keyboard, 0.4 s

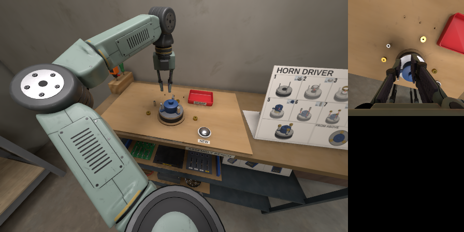R -40 291 490, 0 100 0, 100 0 9, 23. Base. Camera 436, 0 70 71, 100 0 0

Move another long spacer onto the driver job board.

> d28 f7 s7 q8
